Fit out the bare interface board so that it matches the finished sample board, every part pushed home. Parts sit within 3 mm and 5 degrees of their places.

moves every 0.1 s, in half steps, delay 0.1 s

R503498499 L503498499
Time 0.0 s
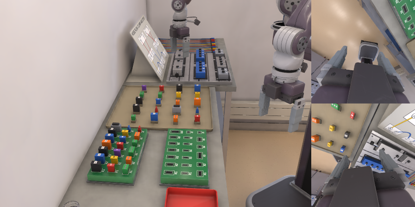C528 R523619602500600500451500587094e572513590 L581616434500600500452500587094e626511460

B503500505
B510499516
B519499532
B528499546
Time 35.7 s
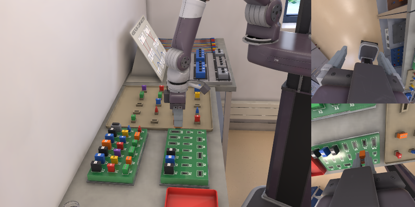C528 R512639468500600501512499599015e541522491 L605616383500600500419500559094e635512426

R473524429
R483530455
R494532480
R500524496
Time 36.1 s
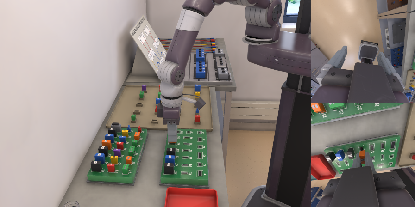C528 R508645457500600501512499599015e539532485 L604616383500600500419500559094e635512426

R500512500
R502504501
hold
hold
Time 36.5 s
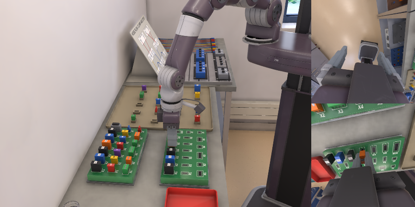C528 R508647457500600500512500599015e539533484 L605616383500600500419500559094e635512426

hold
R500502500
R500506500
R500512500
R502518501
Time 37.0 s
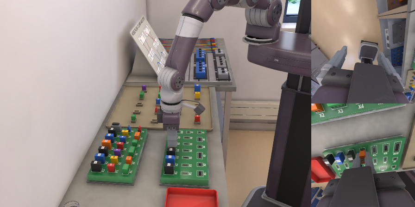C528 R507648457500600500512500599015e539535484 L605616383500600500419500559094e635512426

R502522501
R503524499
R503520499
hold
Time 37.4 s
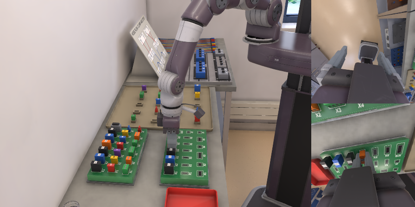C528 R507651457500600500512500599015e538538483 L605615384500600500419500559094e634512426

R502508501
R502502501
R502500501
hold
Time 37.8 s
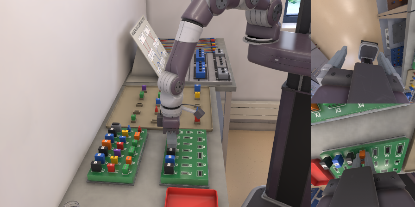C528 R507651457500600500512500599015e538537484 L605616383500600500419500559094e634512426

hold
R502498501
hold
hold
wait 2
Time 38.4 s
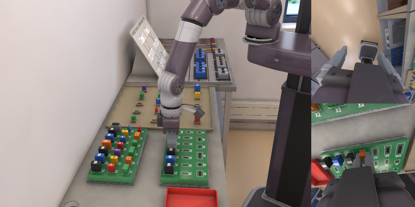C528 R507651457500600500512500599015e538537484 L605616383500600500419500559094e635512426

hold
hold
hold
R502498501500500500515
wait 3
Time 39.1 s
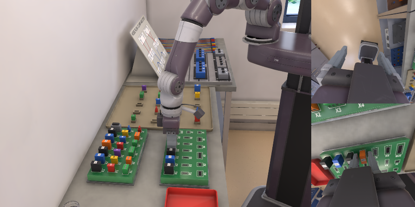C528 R507651457500600500512500599030e538537484 L605616383500600500419500559094e635512426

R502492501
R502468501
R506448507
R515452540
R524468574
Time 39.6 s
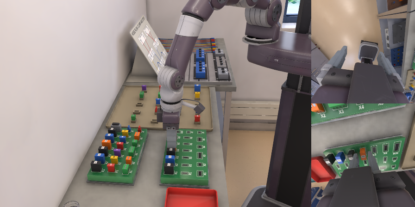C528 R508645457500600500512500599030e539532485 L604616383500600500419500559094e635512426

R529484596
R532494609
R533500611
R533500611
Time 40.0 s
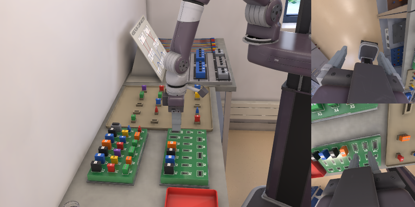C528 R513641476499600499512501599030e539521495 L605616383500600500419500559094e635512426

R536498610
R538498609
R538498609
R538498611
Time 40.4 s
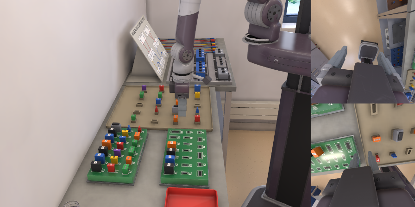C528 R521641503500600500512501599030e536516512 L605616383500600500419500559094e635512426

R537498609
R537498607e512498585 Le498500499
R535498603e533500587 Le498498499
R535496602
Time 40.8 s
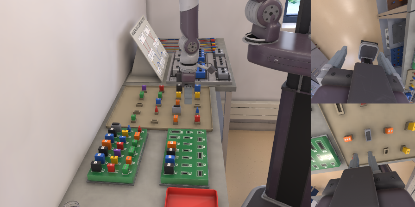C528 R528642526500600499512501599030e537515530 L604616383500600500419500559094e634512426

R534492605
R534492610
R533496611
R530498612
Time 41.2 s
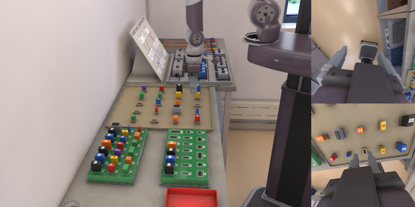C528 R536641549499600499512501599030e544514550 L605616383500600500419500559094e634512425

R532502613
R531506606
R524516588
R517524565
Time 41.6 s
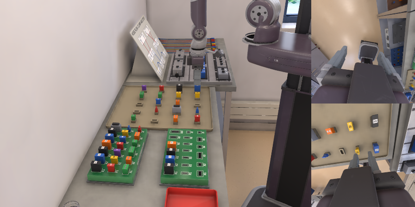C528 R541642569500600499512501599030e548516565 L604616383500600500419500559094e634512425

R508522536
R502514516
R499506506
hold
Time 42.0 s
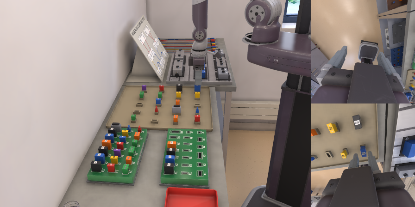C528 R543647577500600500512500599030e550521572 L604616384500600500419500559094e634512425

hold
hold
hold
R500516500
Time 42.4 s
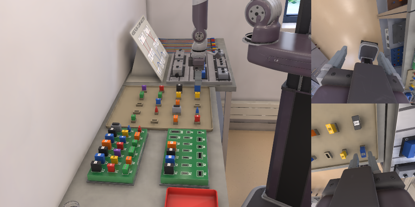C528 R543648578500600500512500599030e550521572 L604616383500600500419500559094e634512425

R500532500
R500532500
R500522500
R502512501
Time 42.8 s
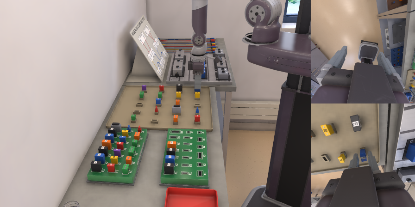C528 R542654578500600500512500599030e549528572 L604616383500600500419500559094e634512425

hold
hold
hold
R502498501500500500470
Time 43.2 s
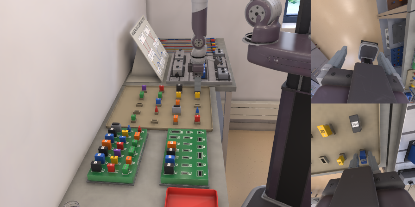C528 R543655578500600500512500599030e550528572 L604616383500600500419500559094e634512425

hold
R503498499
hold
R502494501
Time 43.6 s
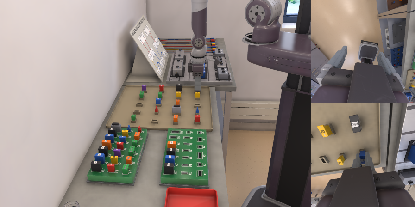C528 R543655578500600500512500599015e550528572 L604616383500600500419500559094e634512425

R502480501
R501464498
R500442491
R497430477
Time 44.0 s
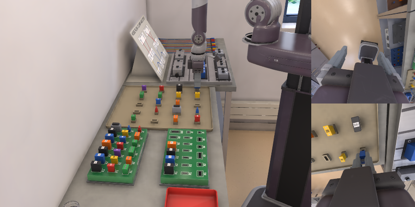C528 R542649577500600500512500599015e550524572 L604616384500600500419500559094e634512425

R485444445
R473466413
R466484399
R469496394
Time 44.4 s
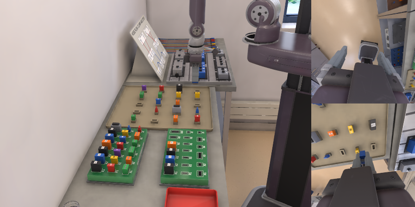C528 R537638561500600501512499599015e546512556 L604616383500600500419500559094e634512425

R473502394
R475504394
R477504395
R478504398
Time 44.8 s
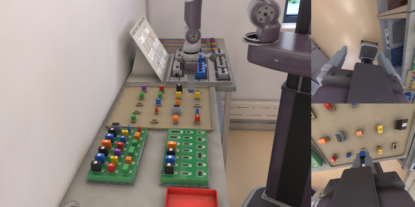C528 R531638542500600501512499599015e543512542 L604616383500600500419500559094e634512426

R476502397e456502417 Le501502498
R474502398e451500414 Le500504500
R475504401e462504415 Le500504500
R475506399
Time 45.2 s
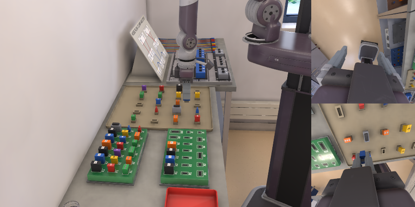C528 R523638517501600501512499599015e535512519 L604616383500600500419500559094e634512426

R474504396
R473500395
R473498395
R473496395
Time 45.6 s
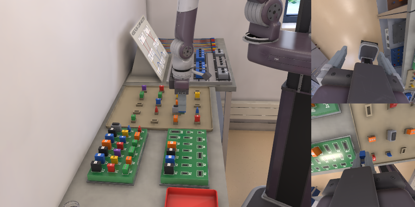C528 R517638494500600501512499599015e537515504 L605616383500600500419500559094e635512426

R470498396
R469502398
R470512410
R475522425
